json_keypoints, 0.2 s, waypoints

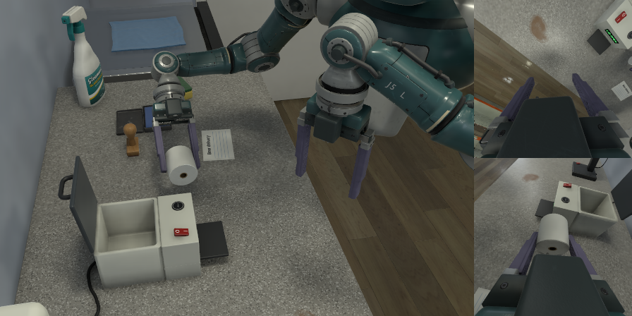R 260 -340 1002, 56 60 -57, 77 -63 8, 59. L 295 -2 1156, 0 0 -100, 0 -100 0, 80. Camera 838 197 1647, -64 -44 -63, -56 83 0
{"right": {"points": [193.0, -412.3, 1070.5, 229.5, -315.1, 998.6, 290.3, -365.2, 1005.2]}, "left": {"points": [295.0, -2.2, 1276.3, 295.0, -52.1, 1156.2, 295.0, 47.9, 1156.3]}}

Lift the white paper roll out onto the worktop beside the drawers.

{"right": {"points": [187.5, -414.2, 1049.8, 230.8, -316.8, 983.6, 285.0, -365.9, 987.3]}, "left": {"points": [295.4, -2.2, 1276.4, 295.4, -52.2, 1156.4, 295.4, 47.8, 1156.4]}}
